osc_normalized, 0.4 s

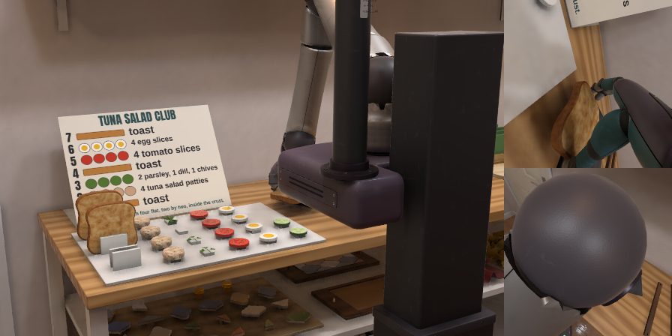R 588 -129 46, 19 -56 -81, 95 31 1, 96, tips 18 -18 119, 22 107 122, 4 104 123, -12 123 111, -29 119 90. Base. Camera -831 708 529, 87 -43 -24, -45 -89 -1

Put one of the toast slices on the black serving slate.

[-0.002, -0.002, 0.111, -0.007, 0.011, 0.001, -0.89, -0.022, -0.013, -0.001, 0.000, 0.000, 0.000, 0.001, -0.037, 0.009, 0.000, 0.000, 0.000, 0.000, 0.000, 0.000, 0.000, 0.000, 0.000]
